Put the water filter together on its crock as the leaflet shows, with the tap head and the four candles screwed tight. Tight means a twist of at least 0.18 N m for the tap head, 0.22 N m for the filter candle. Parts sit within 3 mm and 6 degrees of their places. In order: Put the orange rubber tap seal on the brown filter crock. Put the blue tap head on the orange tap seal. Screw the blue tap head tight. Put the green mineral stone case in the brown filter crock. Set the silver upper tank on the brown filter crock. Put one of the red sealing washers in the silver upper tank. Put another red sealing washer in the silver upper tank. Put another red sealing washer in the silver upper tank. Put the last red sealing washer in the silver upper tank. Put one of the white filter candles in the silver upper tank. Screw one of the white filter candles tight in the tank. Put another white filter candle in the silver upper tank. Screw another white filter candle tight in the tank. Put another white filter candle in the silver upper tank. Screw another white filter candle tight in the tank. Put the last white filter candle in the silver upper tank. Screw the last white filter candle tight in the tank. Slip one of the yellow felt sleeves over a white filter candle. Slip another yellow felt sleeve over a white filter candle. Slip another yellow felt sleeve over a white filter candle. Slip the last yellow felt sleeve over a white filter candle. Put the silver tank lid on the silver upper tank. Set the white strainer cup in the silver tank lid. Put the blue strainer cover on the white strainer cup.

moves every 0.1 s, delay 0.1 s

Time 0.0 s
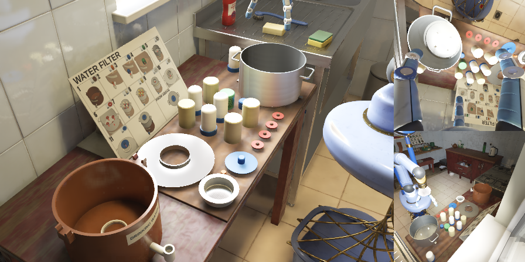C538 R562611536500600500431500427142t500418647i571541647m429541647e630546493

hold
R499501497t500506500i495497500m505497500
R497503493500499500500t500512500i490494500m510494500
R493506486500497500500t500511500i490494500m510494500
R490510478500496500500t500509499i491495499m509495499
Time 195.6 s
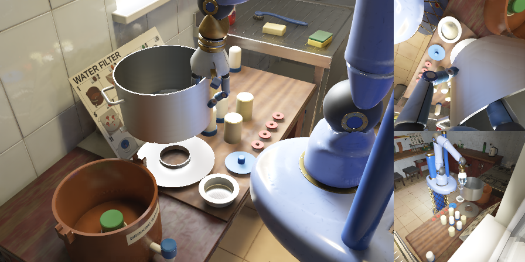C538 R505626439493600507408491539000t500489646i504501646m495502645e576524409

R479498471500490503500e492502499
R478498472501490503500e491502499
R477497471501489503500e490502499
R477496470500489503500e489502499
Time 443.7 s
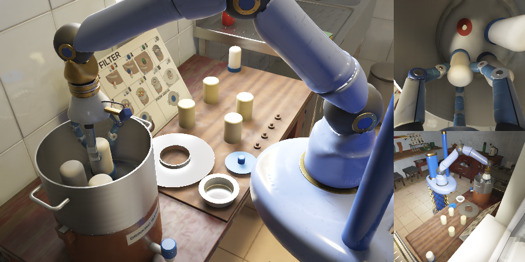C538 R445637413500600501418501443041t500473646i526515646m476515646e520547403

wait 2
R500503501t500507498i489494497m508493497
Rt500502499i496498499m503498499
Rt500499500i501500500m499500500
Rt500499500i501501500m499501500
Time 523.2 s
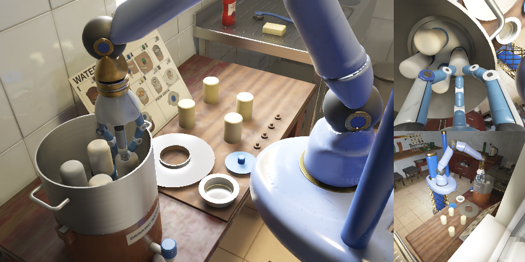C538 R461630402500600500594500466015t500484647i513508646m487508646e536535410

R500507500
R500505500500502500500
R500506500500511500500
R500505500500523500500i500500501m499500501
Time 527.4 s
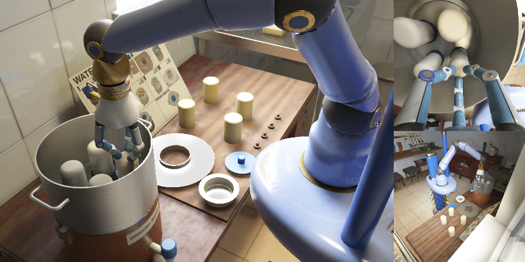C538 R461631402500600500594500535017t500484647i514509648m484507648e535542378

R500498501500478500500i500499499e501498504
R500499501500464500500e501496507
R500500499500453500500e501494512
R500500500500449500500e502494514
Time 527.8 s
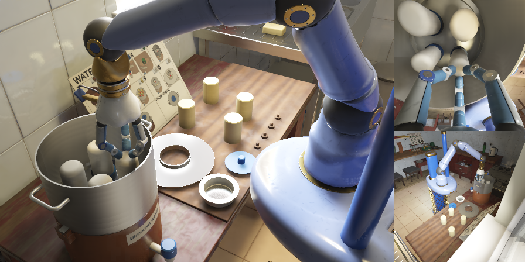C538 R461630402500600500577500564016t500484647i514508647m486508647e535541381

R500500500500448500500e502495513
R500500500499447500500e501495513
R500500500499448500500
R500500500500448500500
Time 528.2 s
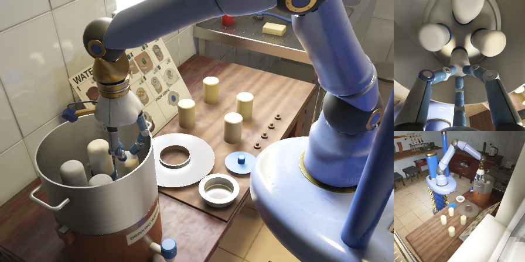C538 R461630401500600500509500600016t500484647i514508647m486508647e536538387

R500499500500448500500
R501499500500448500500
R500499501499449500500
R500500501499447500500
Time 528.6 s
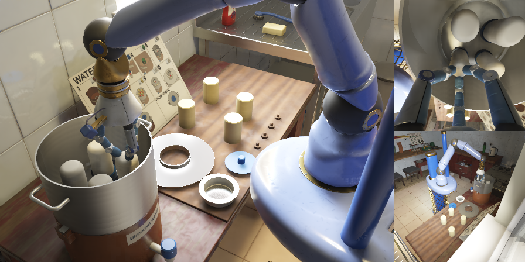C538 R462630401500600500435500576016t500484647i514508647m486508647e536536392

R500500500500447500500
R500500499500448500500e500499506
R500500500500448500500e499500505
R500500500500448499500
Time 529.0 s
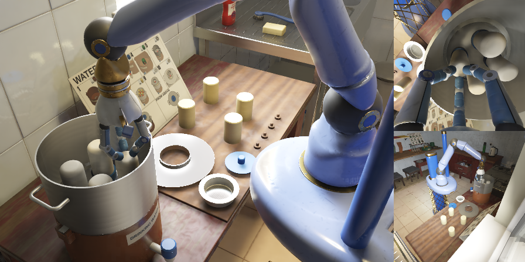C538 R462630401500600500400500506016t500484647i514508647m486508647e537536397

R500499500500447500500
R500500500500449500500
R500500500500449500500
R500500500500448500500
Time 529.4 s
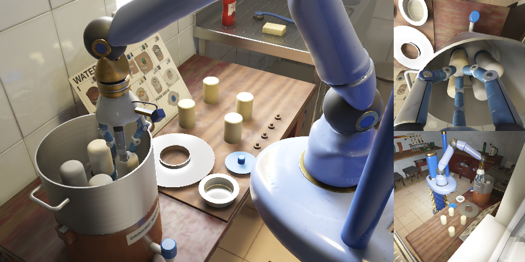C538 R462630402500600501425501434016t500484647i514508647m486508647e536535400

R500500501500447500500
R501500500500448500500
R500500500500448500500e499500506
R500500500500448500500e499500505
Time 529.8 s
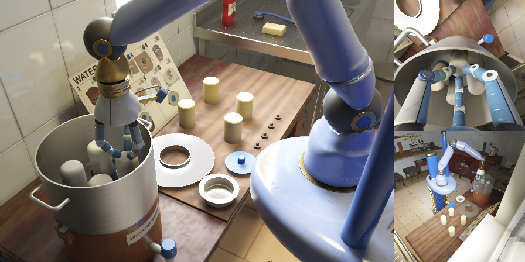C538 R462630402500600501495501400016t500484647i514508647m486508647e536535405

R500500500500448500500e499501507
R500499501500448500500e499501508
R500499501500450500500e499500508
R501500500500459500500e499500506
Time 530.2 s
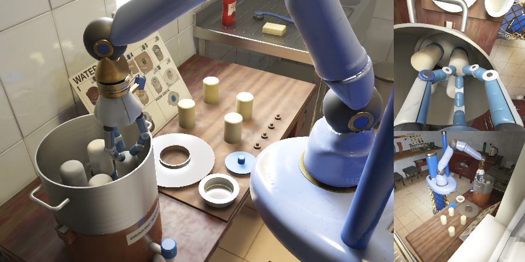C538 R462630403500600501568501427016t500484647i514508647m486508647e536535407

R501501500500470500500
R501500500500484500500
hold
hold
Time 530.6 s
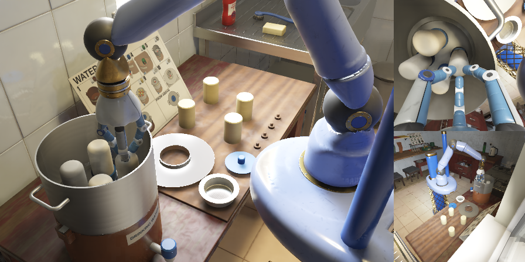C538 R462630403500600500594500465016t500484647i514508647m486508647e536535410

R500503500
R500506500
R500507500
R500507500500502500500
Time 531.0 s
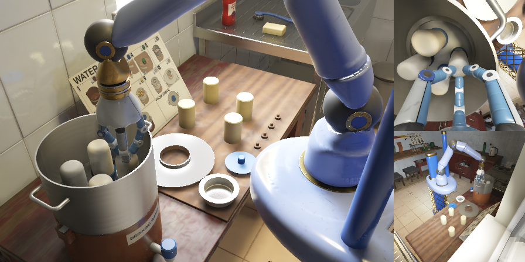C538 R462631402500600500594500465016t500484647i514508647m486508646e536535410

R499507500500511499500
R499506500500522499500
R500506500500535500500
R500506500500545500500
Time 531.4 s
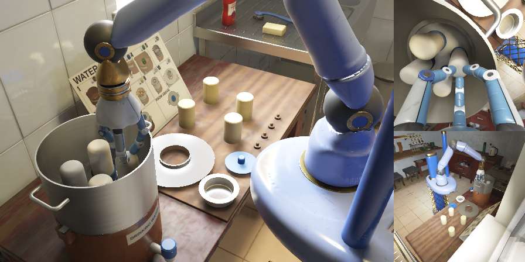C538 R462631402500600500587500450016t500484646i515508646m487509646e535536409

R500506500500550500500
R500505501500552500500
R500505501500552499500m499499501
R500505501500551499500e497502488
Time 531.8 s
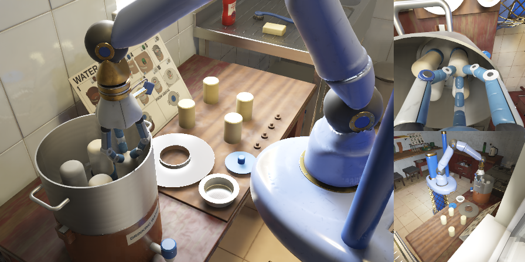C538 R462631402499600500533501406016t500484646i514507646m486508646e536535406

R500505501500551500500t500499500i498501500
R501505501500551500500
R501505501500551499500i498502500
R500504500500551499500i498502501m499498501
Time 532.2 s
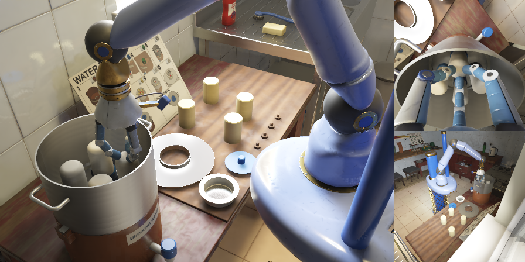C538 R462631402499600500459500409016t500484646i514507646m486509646e536535402

R501505500500552499500t500501500
R501505501500552499500
R501505501500551499500m499497501
R501505501500551499500i499502500e497504487
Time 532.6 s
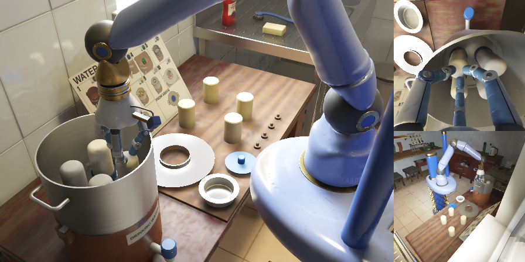C538 R462631401499600500407499463016t500484647i513508647m487510647e536536399

R502505501500551499500
R502505501500549499500i499502500m497494501
R502505501500541499500
R502505500500529499500
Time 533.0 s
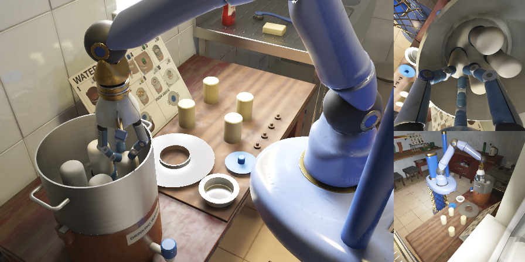C538 R462631401500600500407500537016t500484647i514508647m489513646e536537394

R502505500500517499500m496492501
Rm495492501
Rm495491501
Ri498503499m494491501
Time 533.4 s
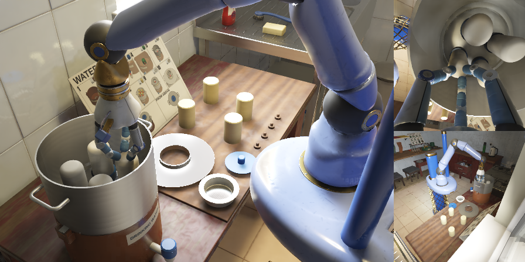C538 R461631402500600501420499560016t500484647i515507647m490513646e536537393

Rt500497500i500504499m491492501
R502502499499501498500t500491500i506507499m485495501
R502499499500501497500t500483500i512506500m478498501
R500498499500500496500t500483500i515507501m474504500
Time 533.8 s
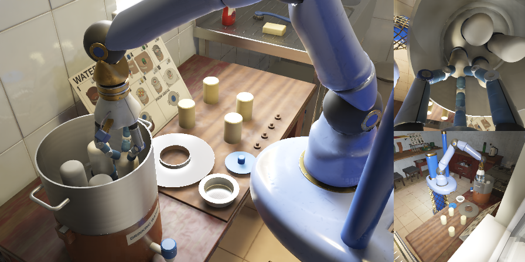C538 R462632401501600500420500561021t500481646i515511646m484509647e535537392

R500498499500500496500t500490500m489508500
R500501500501500497500m499508499
R500503500501500497500i503501500m505505499
R499506500
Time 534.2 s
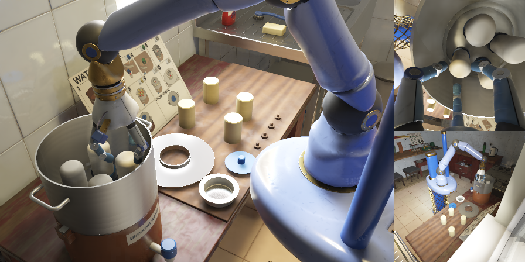C538 R462631401506600501421504561055t500465647i529518647m466515647e533539392

R499509501m502501500
R500510501
R500509500
R500508500
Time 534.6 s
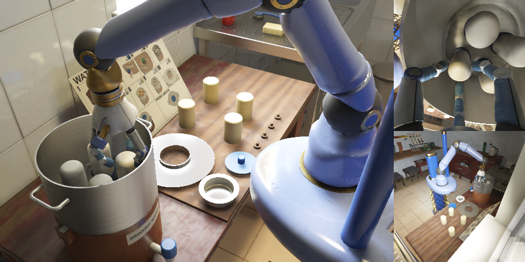C538 R462635401508600502421505561054t500465647i530518647m469517646e531540391

R500507500
R501505500
hold
hold
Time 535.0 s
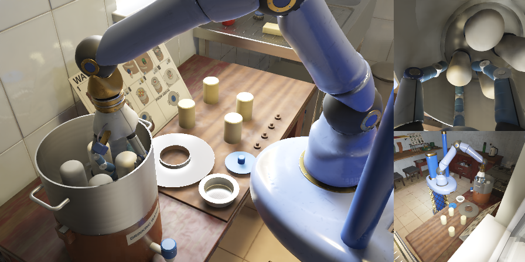C538 R462638401508600502421505561054t500465647i530518647m470517647e530541391

R500500500
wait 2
Rt500505500i495497500m504498500
hold
Rt500505500i495497500m504498500
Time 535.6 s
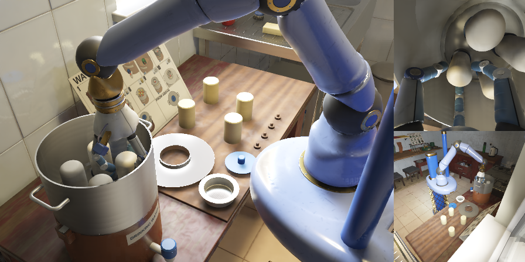C538 R462638401508600502421505561049t500468647i528517647m471517647e530541391

Rt500501500i499499500m501500500
Rt500505498i493495497m507496498
Rt500510496i486492494m513492495
Rt500514495i482489492m517490493
Ri483490493
hold
Rt500512496
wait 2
R501499500500502500500
R501499500500505500500
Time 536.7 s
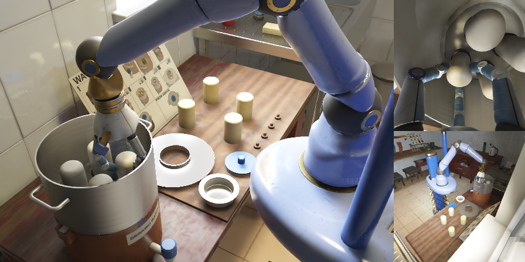C538 R462638401508600502421505561044t500470646i526515646m474515646e530541391

R501499500500507500500
R501499500500509500500
R500499500500510500500
R500499500500510500500i481492493m514489494
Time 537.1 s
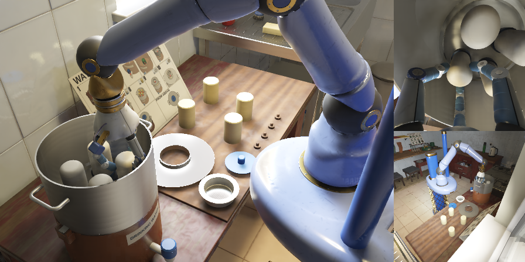C538 R462638401508600501428505569044t500471646i527514647m475516646e530541391

R500498500500509500500
R500498500500509500500e500501495
R500498500500510500500
R500498500500510500500i480493493m513488494
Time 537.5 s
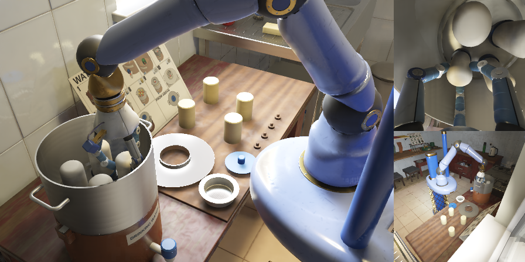C538 R462638401508600500438505579044t500470646i527514647m475517646e530541390

R500498500500508500500
R500498500500507500500
Ri479495492m512487494
hold
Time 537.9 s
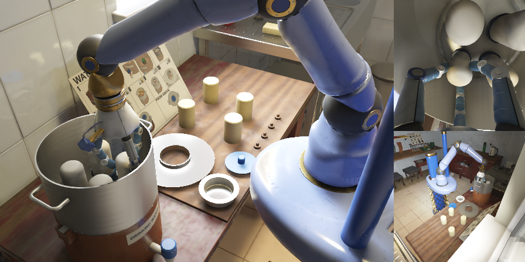C538 R462638401508600499447505584044t500470646i528514647m476517646e530542389

hold
R500498500500500500500t500507498i489497497m506493497
R500498500500498500500t500499500i500499500m501500500
R500496500500494500500i501500500m499501500
R500494499499491500500t500499500i501501500m499501500
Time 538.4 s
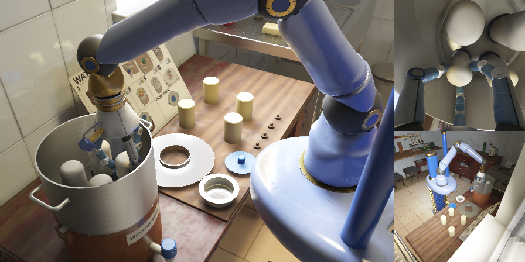C538 R462638401508600499445505583046t500469647i529514647m475517646e530542389

R500490499499492500500t500498500i501501500m499501500
R500485500500495500500i502501500m499501500
R499477500500497501500
R496470499500498502500t500499500i500502500m498500500
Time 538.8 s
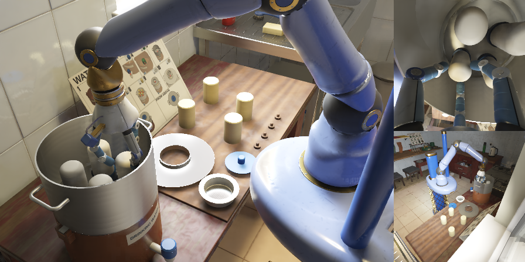C538 R462633401508600499436506577050t500467647i530515647m473518647e531540390

R494463498500499503500m498499500
R494460499501501503500
R504464509501502503500m499499500
R516474520500503503500
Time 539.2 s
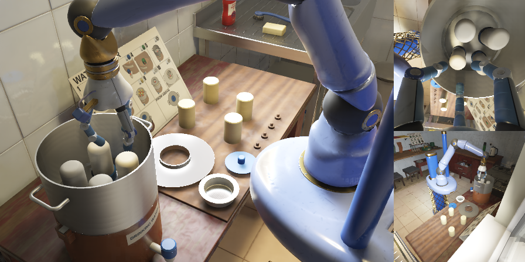C538 R459618400503600500435502576052t500466647i530517647m471518647e536537392

R524487529500503501500
R527498533500502500500m499500500
R528502535500502499500
R531502538501502499500
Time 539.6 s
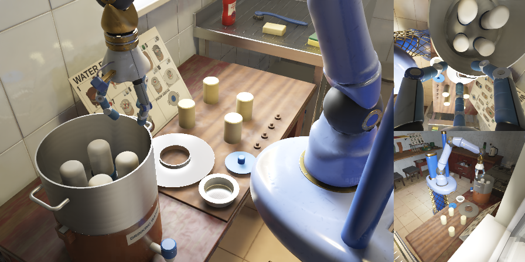C538 R468611412500600499438501578052t500466647i530517647m471517647e546531398

R531501538501502500500
R531501538500503500500
R530502538500503499500
R528503537
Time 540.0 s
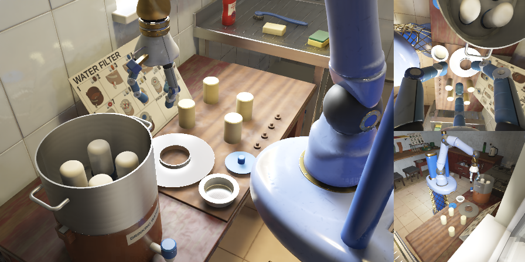C538 R482612429500600499440500580053t500466647i530517647m470517647e556527405

R527506537501502499500
R526509536501503499500
R526511535500503500500
R526513534500503500500
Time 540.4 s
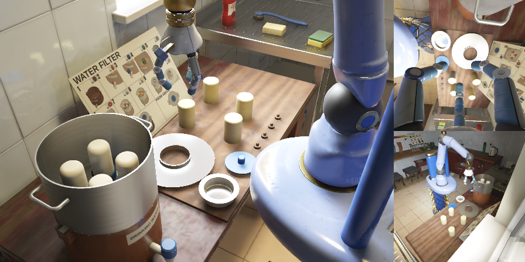C538 R493615445500600500443501582053t500466647i530517647m470517647e561526410

R526515534501503500500e496501502
R525517534501503499500e492502502
R525518533501503499500e489503505
R526521533500503500500
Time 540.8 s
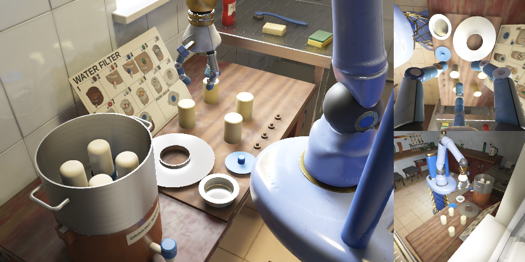C538 R504622460500600499447501585053t500466647i530517647m470517647e560526412

R524521531501503500500
R524522531501503500500
R524522531501502500500
R525522530501502500500
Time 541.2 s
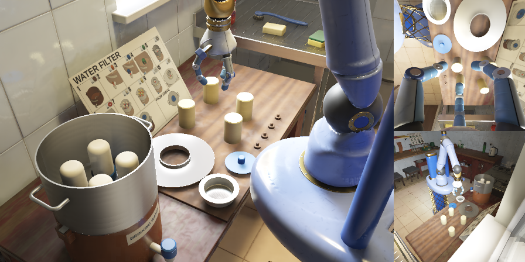C538 R515631474500600499451501587053t500466647i530517647m470517647e553528416

R523522527501503500500
R520523524
R515525519500502500500
R510527514
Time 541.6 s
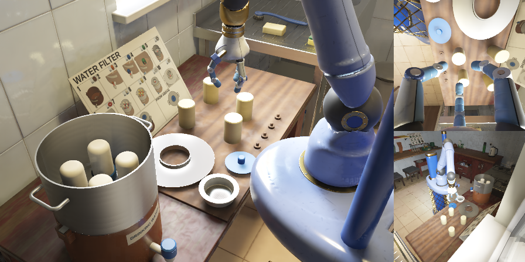C538 R525641487500600499454501589053t500466647i530517647m470517647e545532424

R506528508
R503528503501500500500
R501526500
R500523499
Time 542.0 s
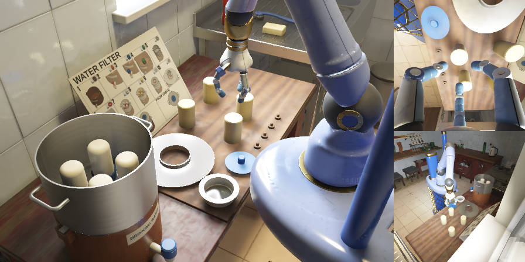C538 R528654491500600499455501589053t500466647i530517647m470517647e539538431

R500519499e490509507
R500515500
R501513500
R501513501
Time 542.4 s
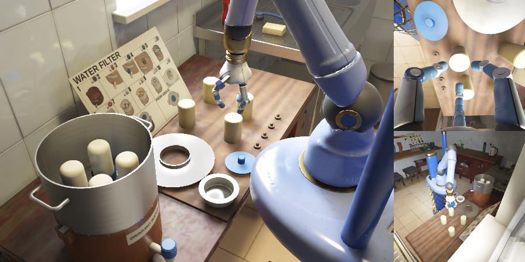C538 R528663490501600500455501589053t500466647i530517647m470517647e534542435

R501512500
R500510500
R500507500
R500504499
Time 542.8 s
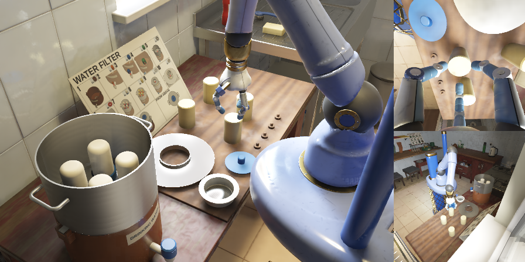C538 R528668491500600500455500589053t500466647i530517647m470517647e533544438

hold
R500500500
hold
hold
R500500500t500497500i502501500m498501500
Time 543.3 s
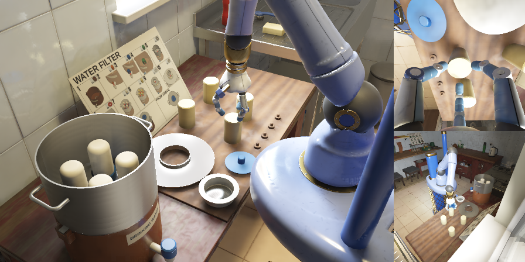C538 R528669490500600500455500589053t500466647i530517647m470517647e532544439

R500501501t500493500i505504500m494503500
R500503501m495503500
R500504500
R501507500
R501509500
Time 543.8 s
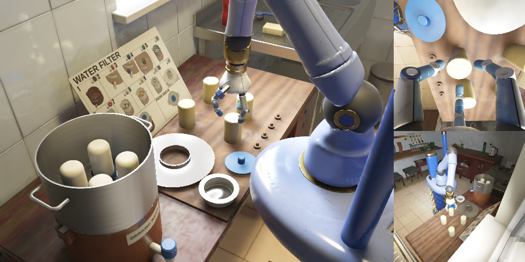C538 R528670491500600500455500589065t500459647i535520647m465520647e532545440

R500510500
R500509500
R501508500
R500507500
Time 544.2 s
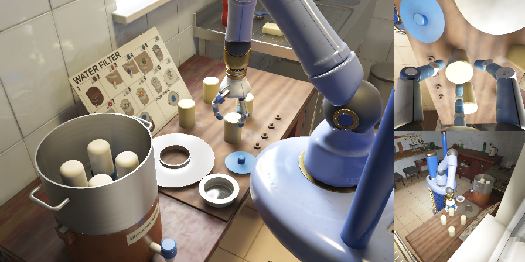C538 R528675491500600500455500589065t500459647i535521647m465520647e531547442

R500505500
R501502500
R501501499
hold
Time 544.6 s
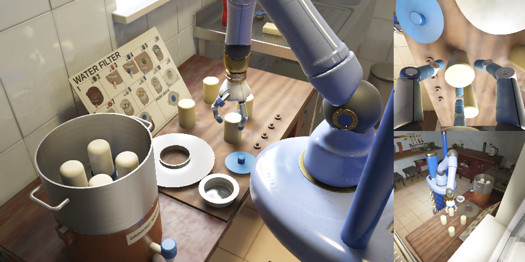C538 R529677491500600500455500589065t500459647i535521647m465520647e530549444

hold
hold
Rt500505500i495497500m504497500
hold
Rt500505500i495497500m505497500
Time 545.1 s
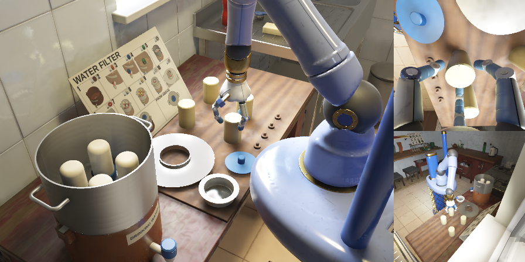C538 R529677491500600500455500589061t500461647i533519647m466519647e531548444

Rt500505500i495496500m505497500
Rt500505500i495496500m505497500
Rt500502499i496498498m503499499
Rt500505498i492496497m507496498
Rt500508497i488493495m511494496
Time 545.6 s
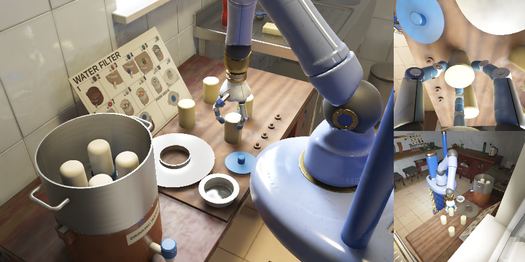C538 R529677491500600500455500589054t500465647i530517648m470517647e531548444

Rt500509498i487493496m512493496
Rt500509498i488493496
hold
Rm512494496
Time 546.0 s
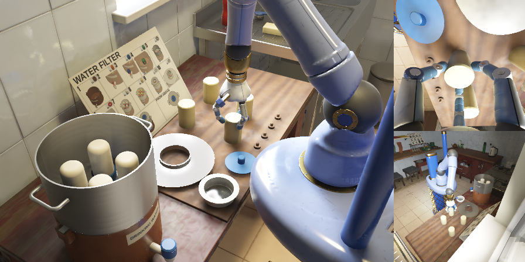C538 R529677491500600500455500589052t500466646i529517647m470517647e531548444

hold
R500499500
R500498500
R500496500
R500494500
R500488500
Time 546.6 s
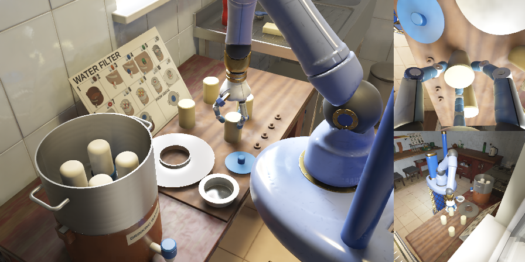C538 R529676491500600500455500589052t500466646i529517647m470517646e531548443

R500480500
R500473500
R501469500
R500466500
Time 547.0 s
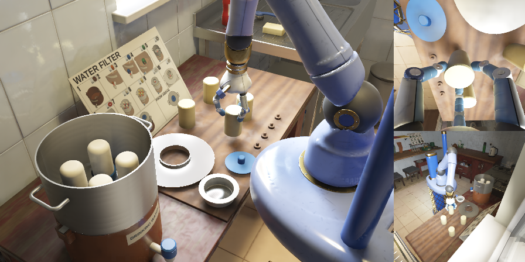C538 R529668491500600500455500589052t500466646i529517647m470517646e533544439

R498464499e509486479
R495463496
R491461491500498499500
R489461487
